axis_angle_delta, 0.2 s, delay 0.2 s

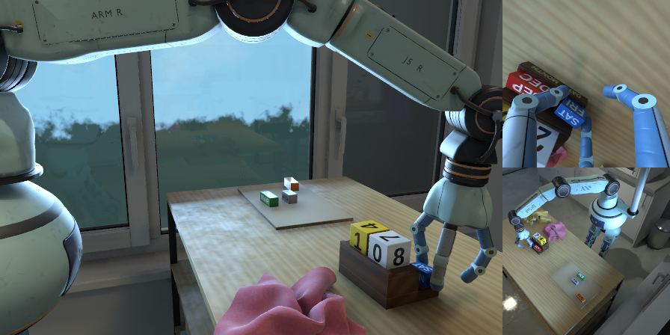R 598 -240 37, -6 8 -100, 6 -99 -8, 59, tips 0 -38 147, 32 18 146, -33 19 147. Base. Camera 98 -677 352, 37 90 -24, 93 -38 0

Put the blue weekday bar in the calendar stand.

position: 0.1 0.7 0.0; rotation: 0.24 -0.78 0.58 0.1; gripper: 5.9; thumb: 0.0 0.0 0.0; index: 0.0 0.0 0.0; middle: -0.1 0.0 0.0
base: 0.0 0.0 0.0
